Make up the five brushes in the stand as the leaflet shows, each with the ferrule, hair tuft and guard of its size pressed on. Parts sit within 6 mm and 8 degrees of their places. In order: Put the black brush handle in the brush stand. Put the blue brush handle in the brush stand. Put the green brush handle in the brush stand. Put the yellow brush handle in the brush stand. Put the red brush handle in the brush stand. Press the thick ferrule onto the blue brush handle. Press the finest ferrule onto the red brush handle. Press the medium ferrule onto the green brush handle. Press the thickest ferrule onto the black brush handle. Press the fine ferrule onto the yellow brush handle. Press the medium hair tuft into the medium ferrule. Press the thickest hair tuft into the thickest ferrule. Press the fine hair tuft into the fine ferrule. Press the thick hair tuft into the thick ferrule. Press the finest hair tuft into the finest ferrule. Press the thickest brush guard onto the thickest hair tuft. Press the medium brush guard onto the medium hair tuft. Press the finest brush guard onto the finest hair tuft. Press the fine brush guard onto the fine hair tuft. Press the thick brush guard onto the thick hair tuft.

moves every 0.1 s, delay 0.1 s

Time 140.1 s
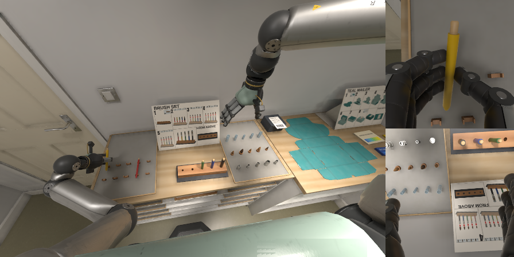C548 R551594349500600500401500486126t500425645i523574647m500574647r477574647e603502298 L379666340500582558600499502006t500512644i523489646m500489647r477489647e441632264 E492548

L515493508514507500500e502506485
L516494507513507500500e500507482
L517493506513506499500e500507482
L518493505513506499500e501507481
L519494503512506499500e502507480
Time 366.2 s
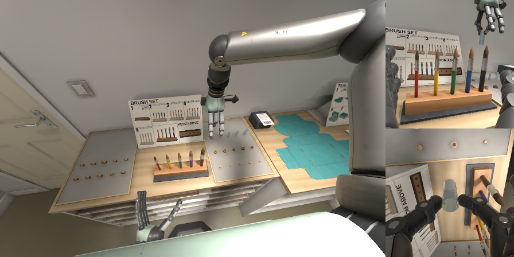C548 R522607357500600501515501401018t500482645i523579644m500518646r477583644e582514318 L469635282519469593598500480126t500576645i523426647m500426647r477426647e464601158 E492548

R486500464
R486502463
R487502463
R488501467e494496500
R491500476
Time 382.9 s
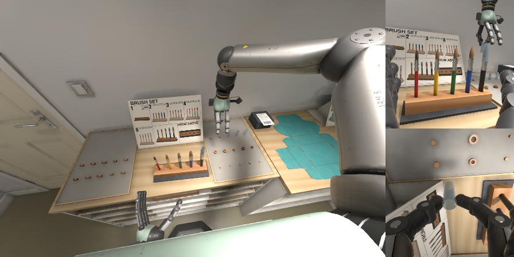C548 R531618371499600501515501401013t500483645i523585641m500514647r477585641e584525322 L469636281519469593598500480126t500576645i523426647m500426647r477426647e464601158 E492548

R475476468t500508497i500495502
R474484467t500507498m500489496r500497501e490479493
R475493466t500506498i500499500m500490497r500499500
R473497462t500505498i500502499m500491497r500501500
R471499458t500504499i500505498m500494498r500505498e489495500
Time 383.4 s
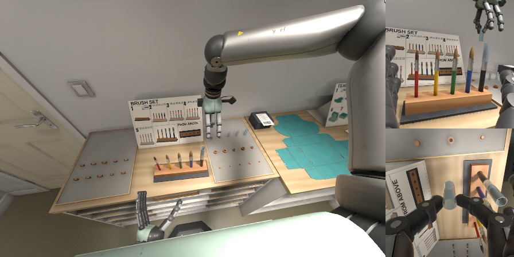C548 R518607354500600501515500401013t500484645i523578645m500514647r477579645e579513318 L469636282519469593598500480126t500576645i523426647m500426647r477426647e464602158 E492548

R470499458i500508497r500507497
R468499459i500508496r500507496
R467499465t500505498m500492497
R467500474t500506498i500501499m500491497r500502499
R465503481t500505498i500499501m500492497r500499500
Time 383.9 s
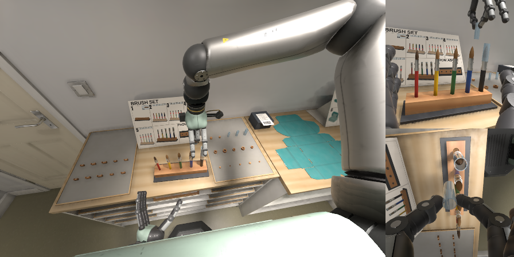C548 R501607333500600500515500401013t500483645i523587641m500514647r477587641e570511319 L469636282519469593598500480126t500576645i523426647m500426647r477426647e464602158 E492548

R463509489i500499501e464504504
R468511494r500499500
R482510497i500500499r500501500
R493507499
R499505499
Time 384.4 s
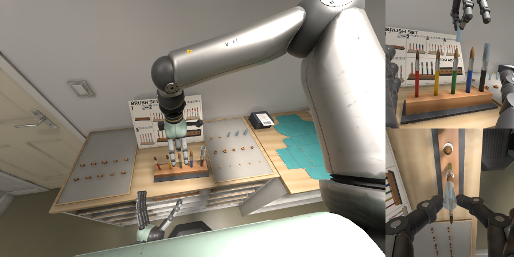C548 R485611328501600500515500401013t500484645i523586641m500514647r477586641e555513321 L470636282519469593598499480126t500576645i523426647m500426647r477426647e464601158 E492548

R501503499
R501501499
hold
hold
R500500498500500501500
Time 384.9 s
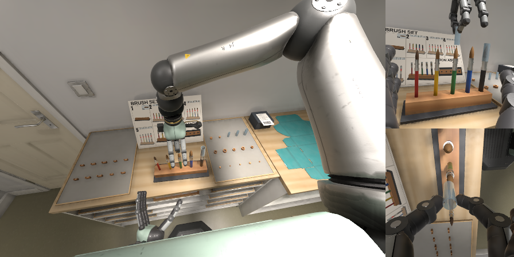C548 R484613328500600500515500401013t500484645i523587640m500514647r477587641e553514322 L469636282519469593598500480126t500576645i523426647m500426647r477426647e464601158 E492548

R501501498498500501500
R501502499498500501500
R501503499498500502500
R500504499
R500504499
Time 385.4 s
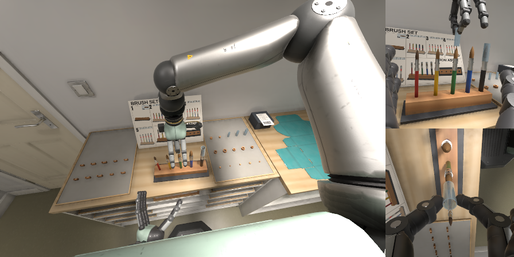C548 R484614327498600497515497401013t500484645i523587640m500514647r477587641e555516323 L469636282519469593598500480126t500576645i523426647m500426647r477426647e464601158 E492548

R500504499
R500505498
R500505499
R500505499
R500504499
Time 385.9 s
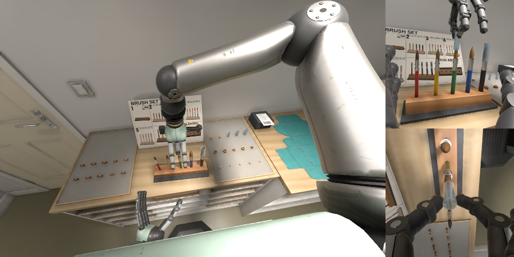C548 R484617327498600497515497401013t500484645i523587640m500514647r477587641e555518324 L469636282519469593598500480126t500576645i523426647m500426647r477426647e464601158 E492548

R500504499
R500504499
R501505499
R501505500
R500504499
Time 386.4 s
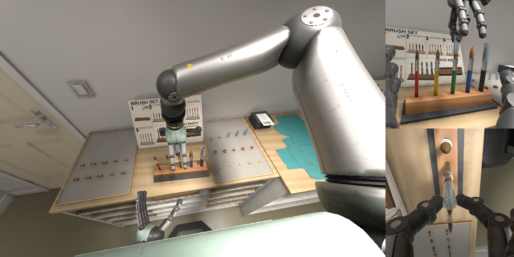C548 R484620327498600497515497401013t500484645i523587640m500514647r477587641e554520324 L469636282519469593598500480126t500576645i523426647m500426647r477426647e464601158 E492548

R500504499
R500504499
R500504499
R501505499
R501505499
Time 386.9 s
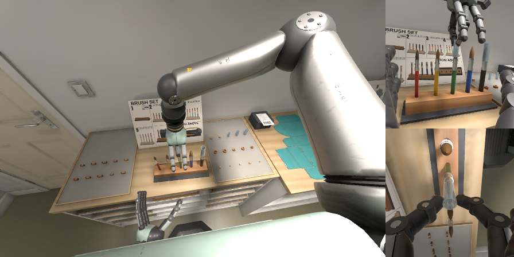C548 R484622328498600497515497401013t500484645i523587640m500514647r477587641e554521325 L469636282519469593598500480126t500576645i523426647m500426647r477426647e464601158 E492548

R500505499
R500504499
R500504499
R501504499
hold
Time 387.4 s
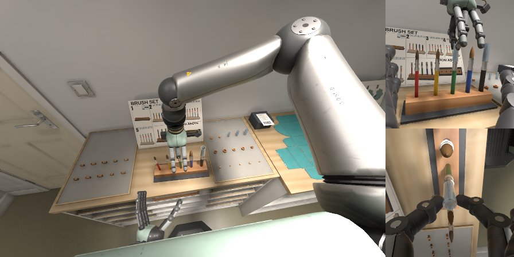C548 R484625328498600497515497401013t500484645i523587640m500514647r477587641e553523326 L469636282519469593598500480126t500576645i523426647m500426647r477426647e464601158 E492548

R501501499
R500501499
R500502499
R500502498t500504499m500493498r500500499
R500502498i500501500m500492497r500501499
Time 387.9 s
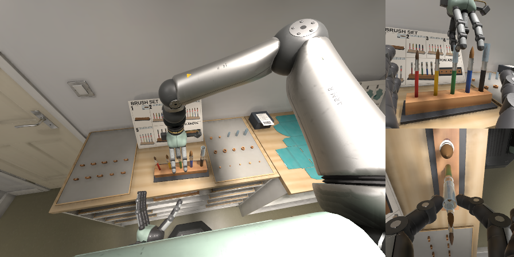C548 R484626328498600497515497401013t500484645i523587640m500514647r477587641e553524326 L469636282519469593598500480126t500576645i523426647m500426647r477426647e464601158 E492548

Rt500505498i500500501m500491497r500500499
R500502499t500506498i500497502m500490496r500498501
R500503499t500507498i500494503m500489496r500495503
R501503499t500507497m500488495
R500499499t500508497i500495503r500495503
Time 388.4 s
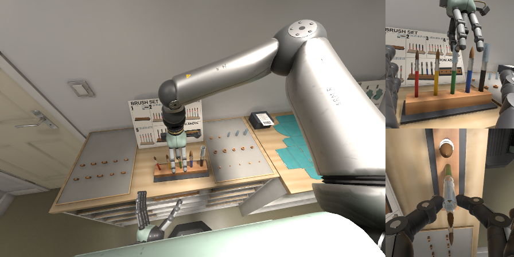C548 R484627328498600497515497401012t500484645i523585642m500514646r477585641e553524326 L469636282519469593598500480126t500576645i523426647m500426647r477426647e464602158 E492548

R501499499i500496502r500495502
Ri500496502r500496502
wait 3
Rt500507498m500489496r500499500
Rt500503499m500495498
R501499499t500499500m500500501r500501500
Rm500501500r500501500
Rt500499500
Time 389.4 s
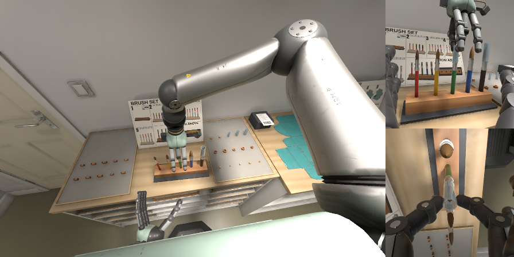C548 R484626328498600497515497401014t500483645i523579645m500515647r477578645e553524326 L469636282519469593598500480126t500576645i523426647m500426647r477426647e464601158 E492548

Rt500499500m500500499
Rt500498500m500502500
Rt500494500i500504498m500506500r500504498
Rt500491500i500513493m500509500r500514492
Rt500493500i500514492m500507500r500517490
Ri500513491r500513491
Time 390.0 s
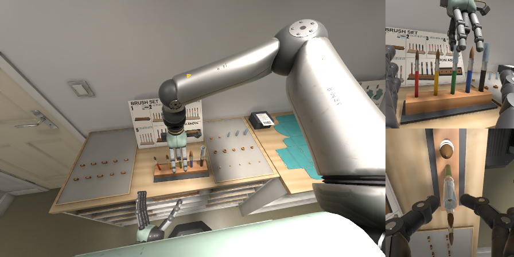C548 R484626328498600497515497401028t500476645i523586641m500522647r477587641e553524326 L469636282519469593598500480126t500576645i523426647m500426647r477426647e464601158 E492548

Ri500512491r500511492
Ri500509493r500508494
Ri500507495r500506495
Ri500504497
Rr500502498
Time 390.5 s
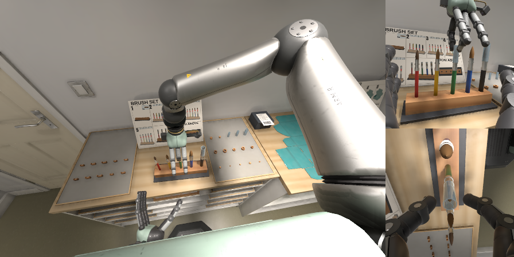C548 R484626328498600497515497401033t500474645i523602630m500525647r477601631e553524326 L469636282519469593598500480126t500576645i523426647m500426647r477426647e464601158 E492548

hold
hold
Rr500503497
hold
hold
R501500499
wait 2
R500498498t500501500m500499500r500502498
R500496498r500503497
R500492499
R501489499
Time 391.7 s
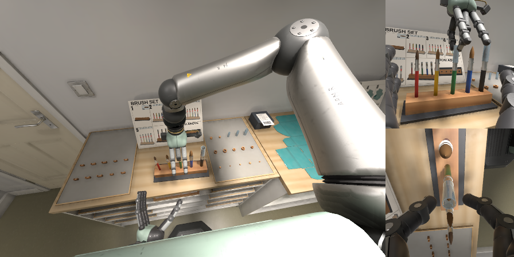C548 R484626327498600497515497401032t500474645i523602629m500524647r477600632e553524326 L469636282519469593598500480126t500576645i523426647m500426647r477426647e464601158 E492548

R502485499
R507481500501500499500r500503497
R524479506502500498500
R541479512503500498500
R547487518r500503498
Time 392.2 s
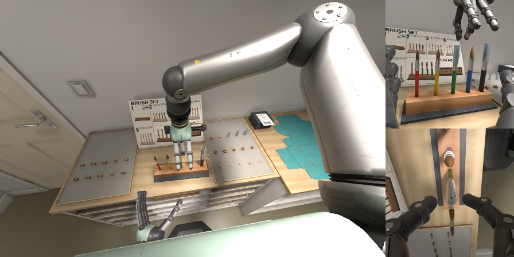C548 R492616330499600499515499401032t500474645i523602629m500524647r477600632e559518324 L470636282519469593598499480126t500576645i523426647m500426647r477426647e464601158 E492548

R544496523e535496494
R539500529r500503497
R534501533
R534501534r500501499
R536501533
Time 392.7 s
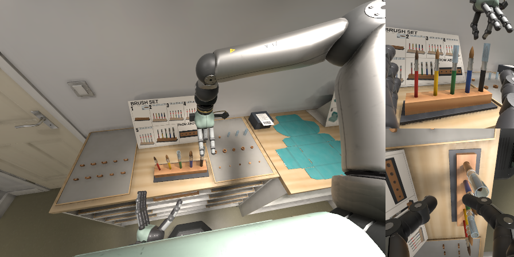C548 R513615345500600500515500401032t500474645i523602629m500524647r477603629e577517321 L469636282519469593598500480126t500576645i523426647m500426647r477426647e464602158 E492548

R536502531
R536505529e514503496
R537511528
R536515528
R536521528
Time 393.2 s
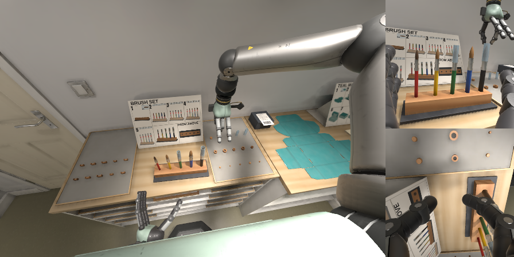C548 R533619362500600499515500401032t500474645i523602629m500524647r477603629e587519319 L469636282519469593598500480126t500576645i523426647m500426647r477426647e464601158 E492548

R536525529
R534528528e507525507
R531529527e506531508
R527532524
R524535521e498530508
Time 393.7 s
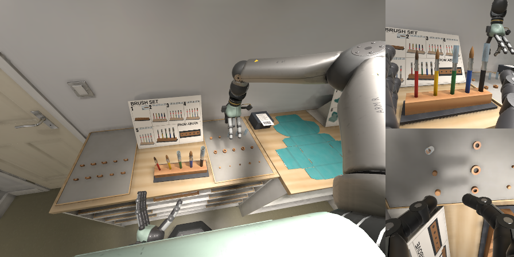C548 R552634378500600499515499401032t500474645i523602629m500524647r477603629e591531321 L469636282519469593598500480126t500576645i523426647m500426647r477426647e463601158 E492548

R519538520e495536509
R515542519
R510540514
R505533507
R501525502
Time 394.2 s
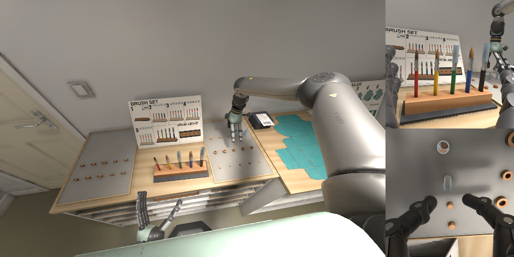C548 R561656387500600499515499401032t500474645i523602629m500524647r477603629e587549326 L469636281519469593598500480126t500576645i523426647m500426647r477426647e463602158 E492548

R499518499
R498511499
R499508498
hold
R500501499
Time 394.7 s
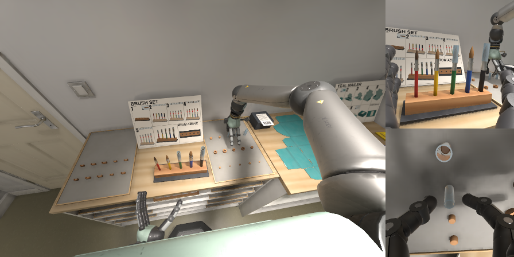C548 R561664388500600500515500401032t500475645i523602629m500524647r477603629e584555327 L469636281519469593598500480126t500576645i523426647m500426647r477426647e463602158 E492548

hold
R499499499
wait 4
R499498499
hold
hold
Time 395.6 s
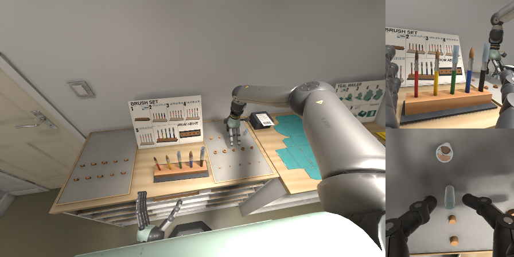C548 R561664388500600500515500401032t500474645i523602629m500524647r477603629e584556327 L469636281519469593598500480126t500576645i523426647m500426647r477426647e463602158 E492548

hold
hold
hold
R499498498
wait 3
Rt500504500m500496500
Rt500505500m500495500
Rt500505500m500495500
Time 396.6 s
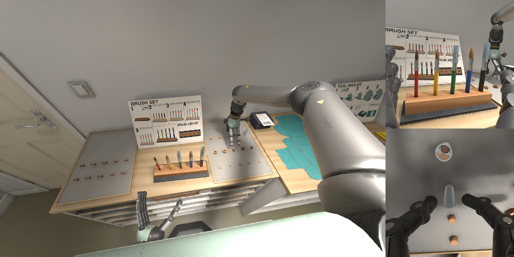C548 R561664388500600500515500401028t500476645i523602629m500522647r477603629e584555327 L469636281519469593598500480126t500576645i523426647m500426647r477426647e463602158 E492548

Rt500505500m500495500
Rt500505500m500495500
Rt500505500m500495500
Rt500505500m500495500
Rt500505500m500495500
